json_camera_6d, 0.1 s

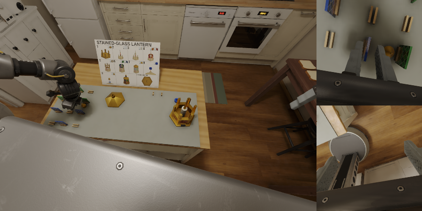R 456 11 363, 0 51 86, 97 22 -13, 110. L -495 7 755, -41 44 80, 9 -85 51, 22. Base. Head 15 59. Camera 750, 0 -51 -86
{"right": {"position": [0.456, 0.011, 0.363], "rotation": [0.258, -0.830, 0.495, 0.966, 0.221, -0.133], "gripper": 0.110}, "left": {"position": [-0.495, 0.007, 0.755], "rotation": [-0.909, -0.278, -0.311, 0.087, -0.855, 0.512], "gripper": 0.022}, "base": [0.000, 0.000, 0.000], "head": [0.260, 1.033]}

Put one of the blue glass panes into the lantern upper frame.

{"right": {"position": [0.456, 0.011, 0.363], "rotation": [0.258, -0.830, 0.494, 0.966, 0.221, -0.133], "gripper": 0.110}, "left": {"position": [-0.494, 0.012, 0.762], "rotation": [-0.908, -0.279, -0.311, 0.087, -0.855, 0.512], "gripper": 0.022}, "base": [0.000, 0.000, 0.000], "head": [0.258, 1.033]}
